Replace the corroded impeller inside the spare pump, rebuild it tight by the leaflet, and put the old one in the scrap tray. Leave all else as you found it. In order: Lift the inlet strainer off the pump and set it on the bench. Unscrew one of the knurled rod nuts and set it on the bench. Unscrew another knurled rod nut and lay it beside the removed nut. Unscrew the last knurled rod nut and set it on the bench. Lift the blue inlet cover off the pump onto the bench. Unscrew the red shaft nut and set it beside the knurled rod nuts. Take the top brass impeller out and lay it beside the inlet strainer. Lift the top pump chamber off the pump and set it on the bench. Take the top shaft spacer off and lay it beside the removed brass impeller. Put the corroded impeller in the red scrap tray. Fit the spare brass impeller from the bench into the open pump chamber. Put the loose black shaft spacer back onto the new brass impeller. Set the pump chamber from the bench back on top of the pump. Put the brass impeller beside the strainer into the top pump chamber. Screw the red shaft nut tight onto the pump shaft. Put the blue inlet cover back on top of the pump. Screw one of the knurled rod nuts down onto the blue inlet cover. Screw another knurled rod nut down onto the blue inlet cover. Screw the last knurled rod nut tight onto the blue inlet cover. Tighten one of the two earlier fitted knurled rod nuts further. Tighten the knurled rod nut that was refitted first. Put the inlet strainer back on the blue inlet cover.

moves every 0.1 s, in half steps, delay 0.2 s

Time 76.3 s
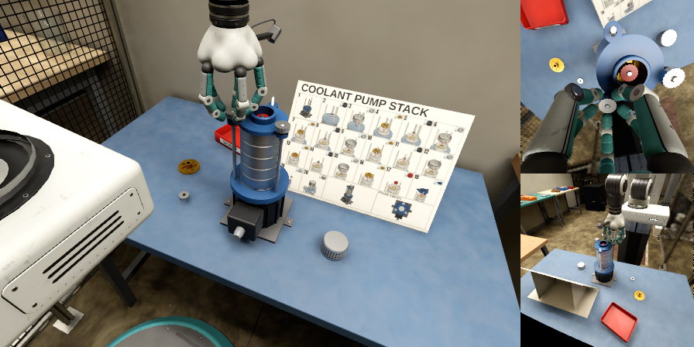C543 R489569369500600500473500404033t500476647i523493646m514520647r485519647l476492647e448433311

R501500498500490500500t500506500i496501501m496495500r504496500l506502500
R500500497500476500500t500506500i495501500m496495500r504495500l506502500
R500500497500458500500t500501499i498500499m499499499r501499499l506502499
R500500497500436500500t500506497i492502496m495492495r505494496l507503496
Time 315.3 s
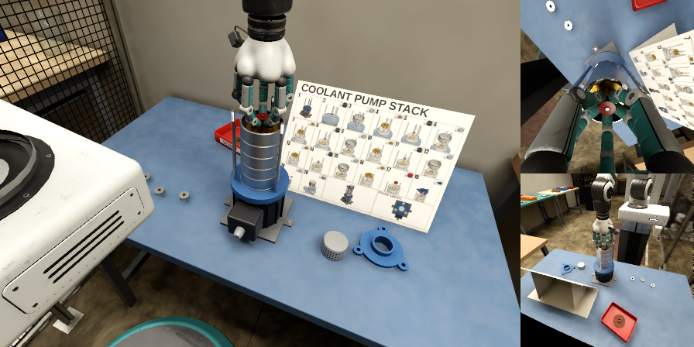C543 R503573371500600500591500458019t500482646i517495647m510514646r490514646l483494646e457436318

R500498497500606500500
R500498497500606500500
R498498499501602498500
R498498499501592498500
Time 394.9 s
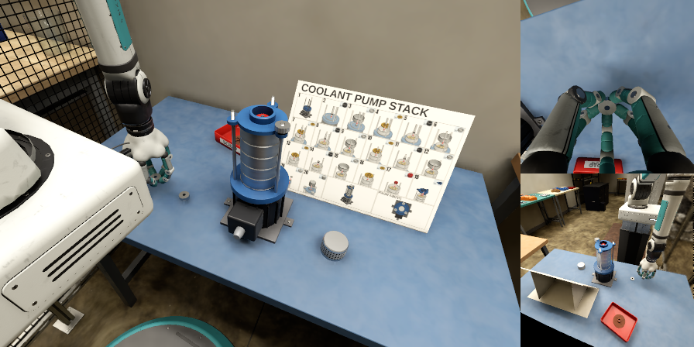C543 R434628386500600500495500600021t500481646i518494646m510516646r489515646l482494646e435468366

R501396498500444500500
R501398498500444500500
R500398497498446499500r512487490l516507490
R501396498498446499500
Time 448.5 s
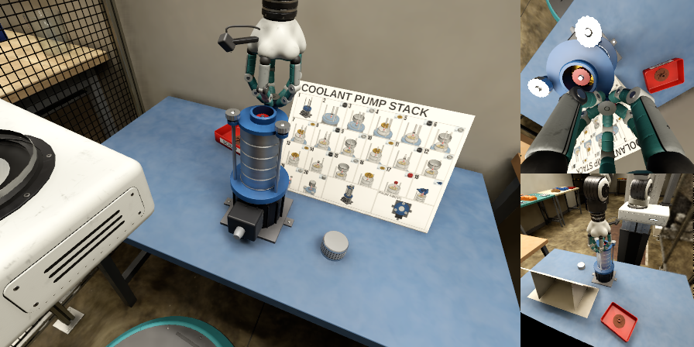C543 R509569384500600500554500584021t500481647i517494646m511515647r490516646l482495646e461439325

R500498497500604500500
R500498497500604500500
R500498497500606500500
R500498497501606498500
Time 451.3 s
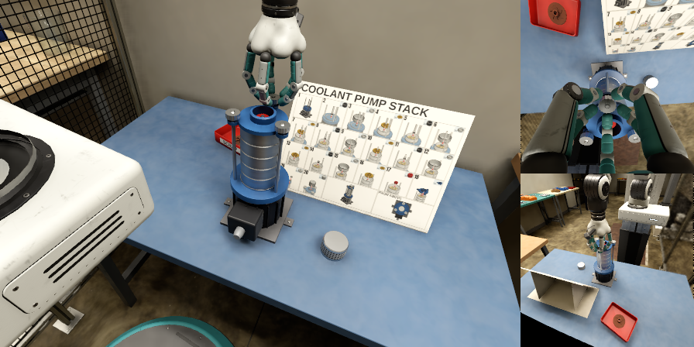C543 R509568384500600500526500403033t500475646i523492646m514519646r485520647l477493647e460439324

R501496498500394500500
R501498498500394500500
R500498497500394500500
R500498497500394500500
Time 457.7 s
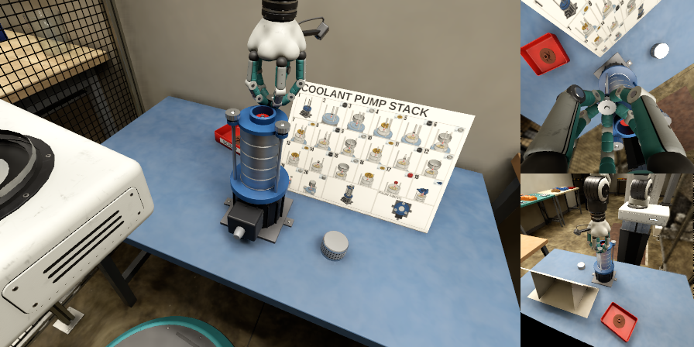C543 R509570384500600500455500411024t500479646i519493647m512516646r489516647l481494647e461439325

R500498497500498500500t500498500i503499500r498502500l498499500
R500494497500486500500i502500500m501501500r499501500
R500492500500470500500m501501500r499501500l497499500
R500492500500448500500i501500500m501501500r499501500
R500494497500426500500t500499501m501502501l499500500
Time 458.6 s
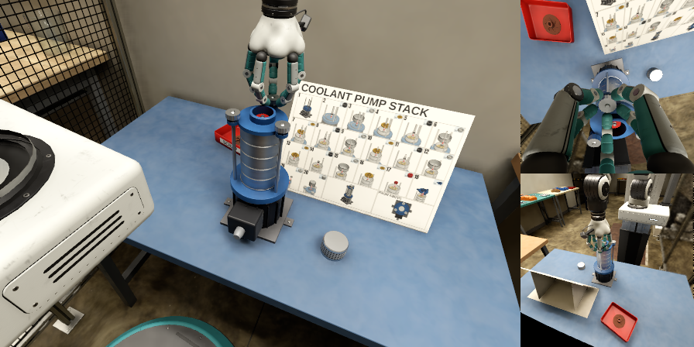C543 R508568384500600500509500400032t500476647i523493646m514519646r486519646l477493647e460439324

R500498497500394500500
R500496497500394500500i501500500
R500496497500394500500
R500498497502396501500
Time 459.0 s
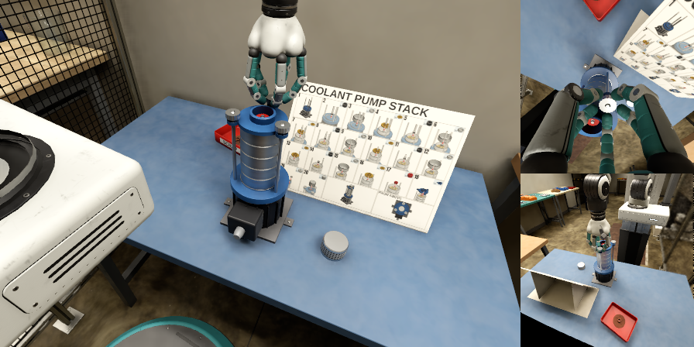C543 R508568384500600500577500436032t500476647i523493646m514520647r486520647l477493647e460439324

R501500498502396501500
R501500498500394500500
R500498497500394500500
R500498497500394500500
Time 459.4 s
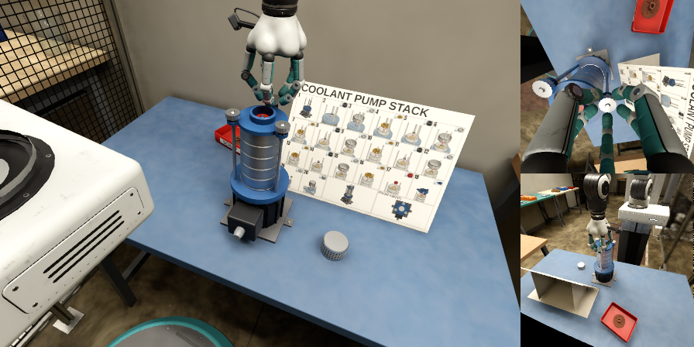C543 R508568384500600500600500510033t500476647i523493646m514520647r486520647l477493647e460439324

R500498497500394500500
R500498497500394500500
R500498497500396500500
R500498497500396500500
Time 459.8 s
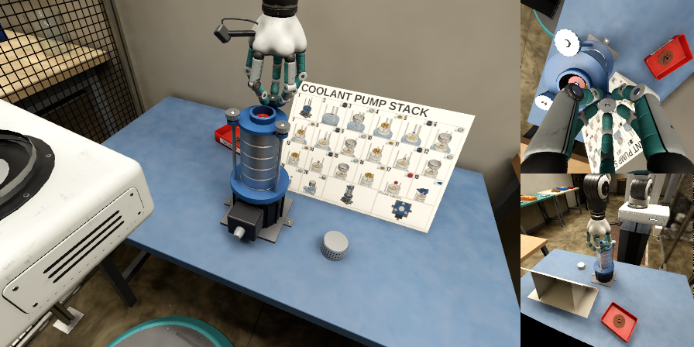C543 R508568384500600500562500578033t500476647i523493646m514520647r486520647l477493647e460439324

R500498497500394500500
R501498498500394500500
R501500498500394500500
R500500497500394500500
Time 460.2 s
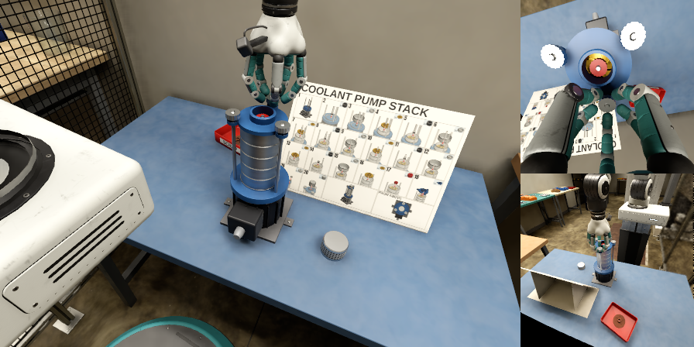C543 R508568384500600500488500599033t500476647i523493646m514520647r486520647l477493647e460439324

R500500497500394500500
R500500497500394500500
R500500497500396500500
R500500497500396500500
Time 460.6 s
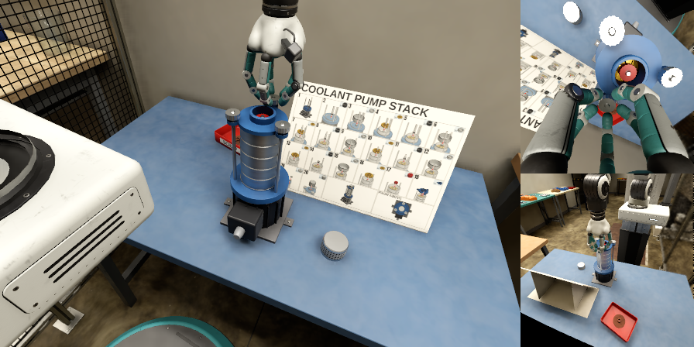C543 R509568384500600500420500561033t500476647i523493646m514520647r486520647l477493647e460439324

R500500497500394500500
R500500497502402501500
R500500497502414501500
R500502497500434500500
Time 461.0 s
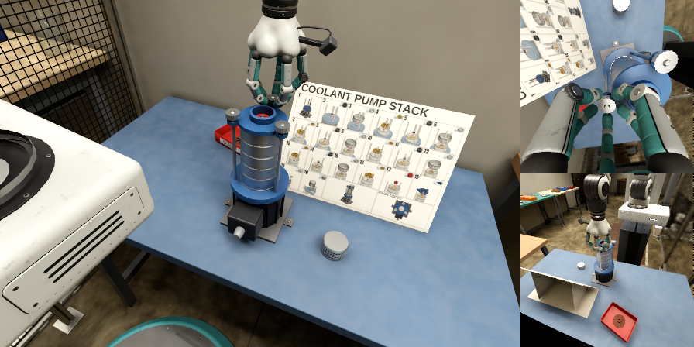C543 R509568384500600499401500486033t500476647i523493646m514520647r486520647l477493647e460439324

R500506497500454500500t500501500m500499501r501498500l502500500
R500506497500478500500t500505500i496501501m499497501r503495500l505501500
R500504497501498498500t500505500m499497501r504495500l506502500
R500500497501516498500t500505500i495501500m501501501r504495500l506502500
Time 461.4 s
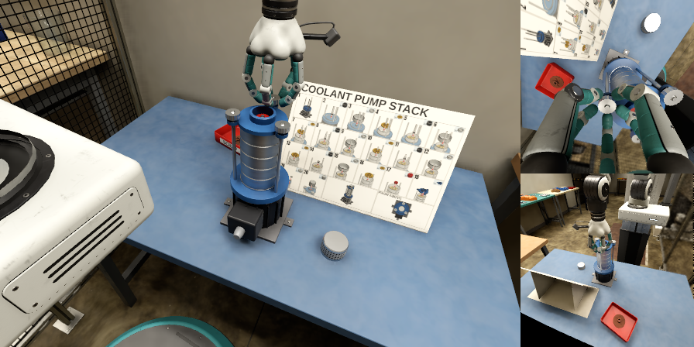C543 R508569384500600500421500439031t500476647i523493646m512518646r486520647l477493647e461439325

R500500497500528500500t500501499i494502499r504495499l504501499
R500500497500550500500t500500499i494502499m501502500r501499499l501500499
R500500497502570501500t500505498i495502497m495496498r504493496l508502496
R500500497503588500500t500510496i489505493m491491494r507487492l514504493
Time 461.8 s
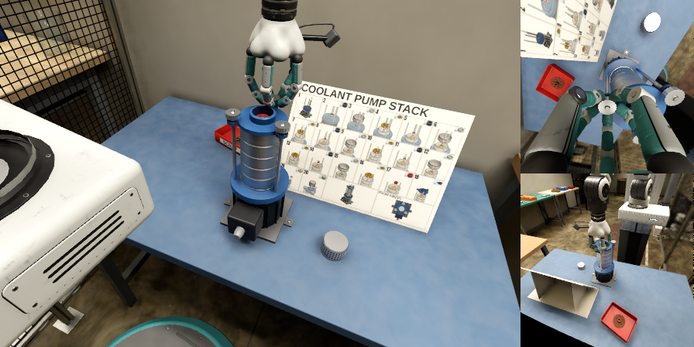C543 R509569384500600500418500443024t500480647i520493647m512516647r489516648l481494648e461439325

R500500497500600500500t500515493i483507489m488485490r511482489l521506489
R500500497500604500500i483507489m489485489r511482488l520505488
R500498497500606500500i483507490m489485490
R500498497500606500500
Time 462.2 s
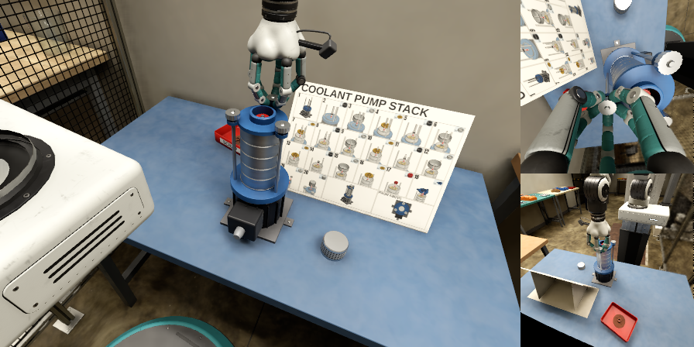C543 R509570384500600500400500505021t500481647i518494646m511515646r490515647l482495647e461439325

R500498497500604500500
R500498497500604500500l519505489
R500498497500606500500t500512494i485507491m490487491r509484490l518504490
R500498497500606500500t500513493i483507490m489486490r510482489l519505489
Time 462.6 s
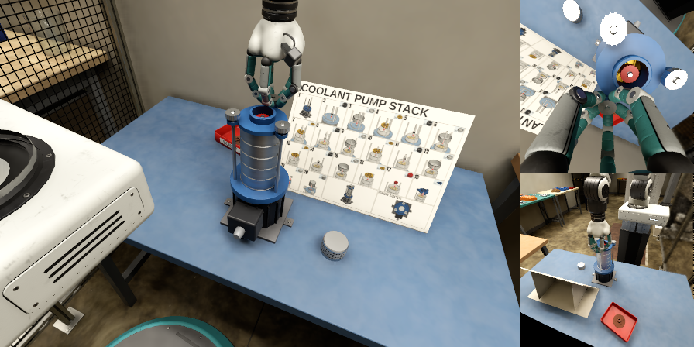C543 R509570385500600500433500574021t500481647i518494646m511515646r490515647l483495647e461439325

R500498497500606500500
R500498497500606500500
R500498497502604501500
R500498497502604501500
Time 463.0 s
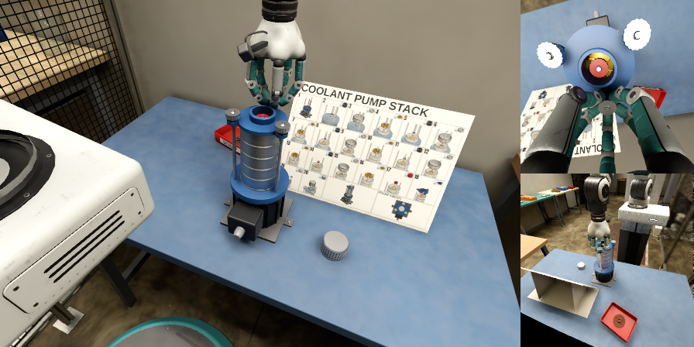C543 R509570384500600500506500600021t500481646i518494646m511515646r490515647l483495647e461439325

R500498497500606500500
R500498497500606500500
R500498497500606500500
R500498497500606500500
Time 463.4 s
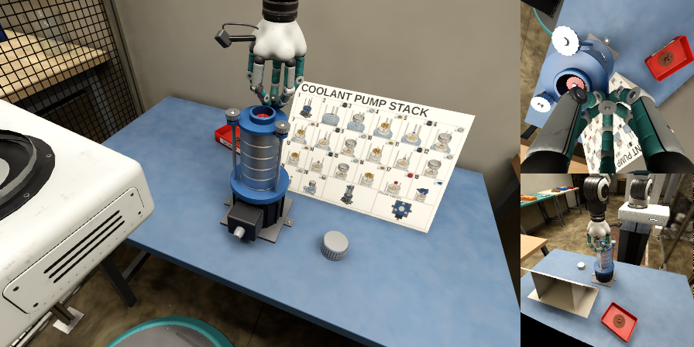C543 R509570384500600500575500566021t500481646i518494646m511515646r490515647l483495647e461440325

R498498499500604500500i483508490m489485490r509482488l519504489
R498498499501604498500
R500500497501606498500
R500498497500606500500i484508491m489486491r509483490l519504490
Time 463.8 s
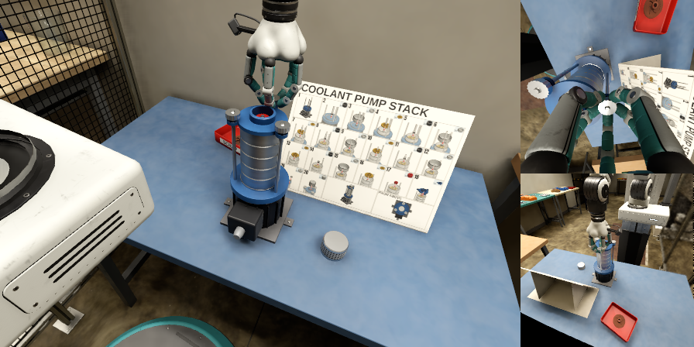C543 R509570384500600500600500493021t500481646i518494646m511515646r490515647l483496647e461440325

R500498497500606500500i483508490m489485490r509482489l519505489
R500498497500606500500
R500498497501604498500
R500500497501604498500
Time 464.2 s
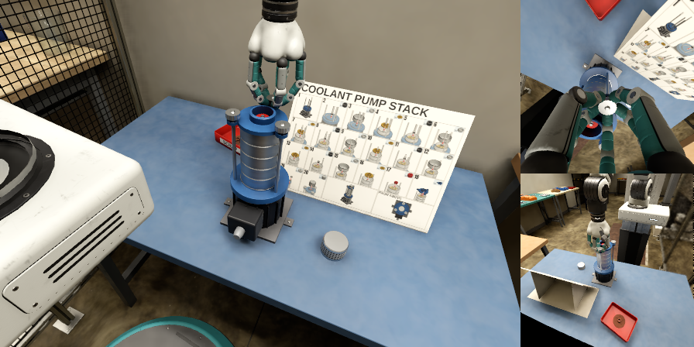C543 R509570384500600499572500431021t500481646i518494646m511515646r490515647l483494647e461440325

R500500497500600500500
R500500497500590500500t500509496i489506494m493490494r506487493l514503493
R500498497501570498500t500504498i495503497m496495497r503494497l507502497
R500498497501550498500t500500499i499500500m500499500r501500500l500501500
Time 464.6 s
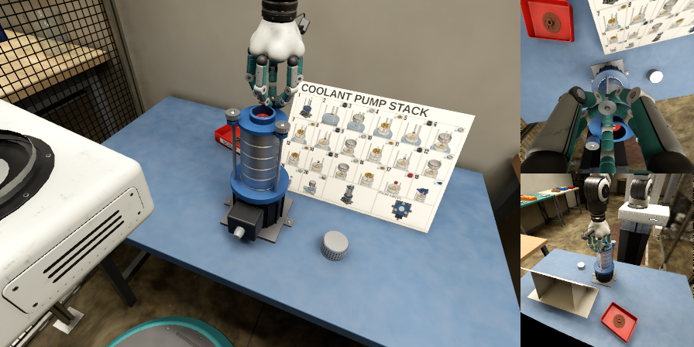C543 R509570384500600500493500400021t500481647i518494646m511515646r490515647l483495647e461440325

R500500497500528500500t500500499i501500500m500501500r500501500l500500499
R501500498500510500500t500500499m500501500r499500500l500500499
R501500498500502500500t500499500r499500500l500499500
Ri501500499m501501499r498501500l499499500
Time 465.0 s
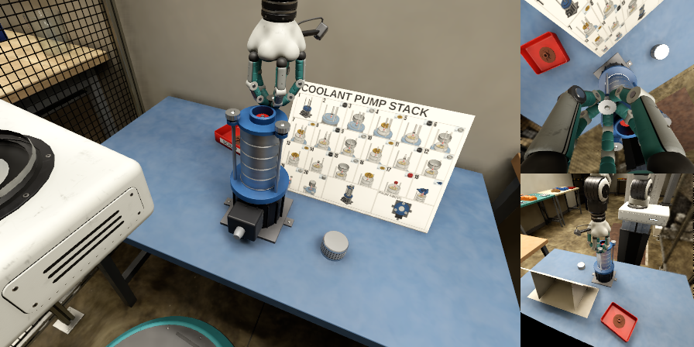C543 R508570384500600500456500410023t500480647i519493647m512515647r490516647l481495648e461439325

Rt500496500i504499499m502504499r496503499l496498499
Rm503504499r496504499l496498499
R500494497500488500500t500498500i503499500m501502500r496503500l497499500
R500490497500474500500l498499500
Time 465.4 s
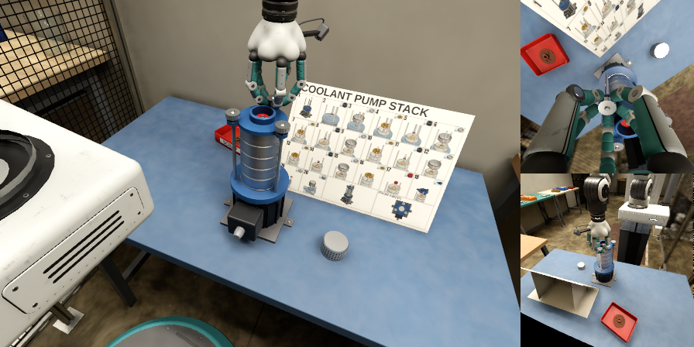C543 R509570384500600500454500411029t500477647i521493646m513518646r488518647l479493647e461440325

R500490497500452500500m500500501
R500494497500430500500r501500500
R500496497502412501500r501500500
R500496497502402501500
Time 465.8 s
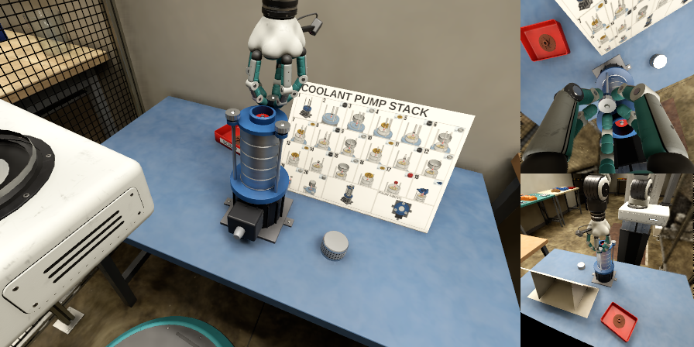C543 R509569384500600499480499402033t500476647i523492646m515520646r485520647l476492647e461439324

R500496497500396500500l501500500
R500498497500394500500r499500500
R501498498500394500500
R501496498500394500500
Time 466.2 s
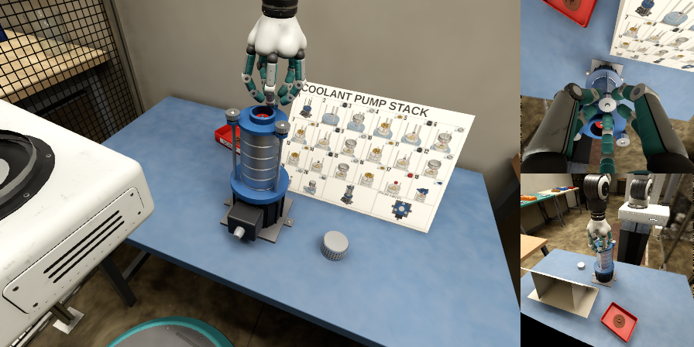C543 R508568384500600500551500414033t500476647i523492646m515520647r486520647l476492647e460439324

R500496497502394501500
R500496497502396501500
R500498497500396500500
R500498497500394500500
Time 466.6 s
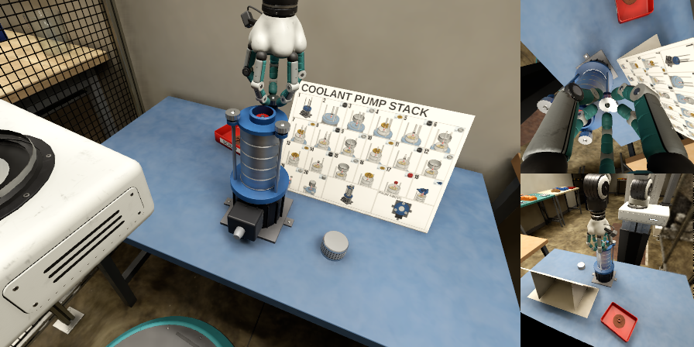C543 R509568384500600500597500477033t500476647i523492646m515520647r485520646l477492646e460439324

R500498497500394500500
R501498498500394500500
R501498498500394500500
R500500497500394500500
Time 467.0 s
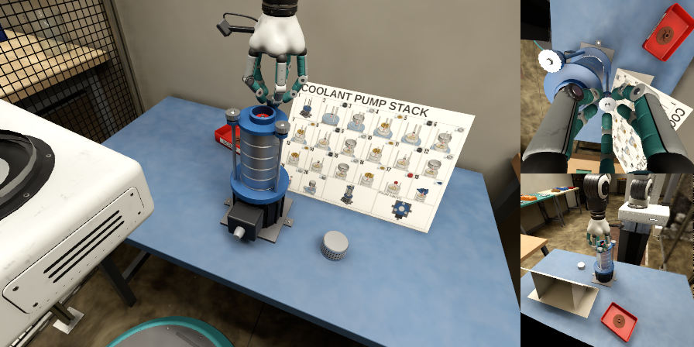C543 R509568384500600500585500553033t500476647i523492646m515520647r485520646l477492646e460439324

R500498497500396500500
R500498497500396500500
R500498497500394500500
R500500497500394500500
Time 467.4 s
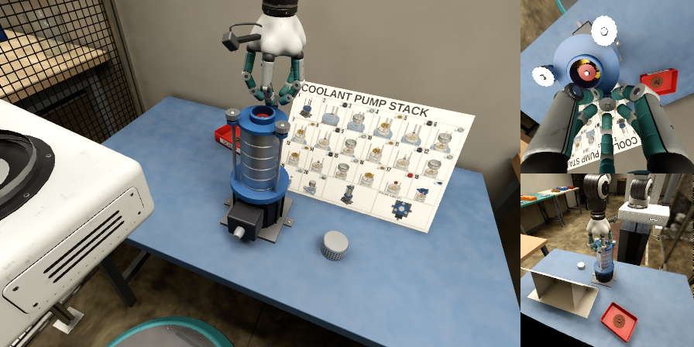C543 R509568384500600500531500595033t500476647i523492646m515520647r485520646l477492646e460439324

R500500497500394500500
R500500497500394500500
R500500497500394500500
R500500497500394500500
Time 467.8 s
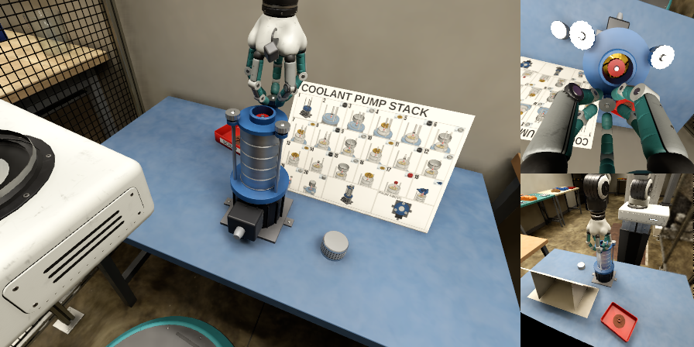C543 R509568384500600500454500589033t500476647i523492646m515520647r485520646l477492646e460439324

R500500500500396500500
R500498500500396500500
R500498497500394500500
R500500497500400500500
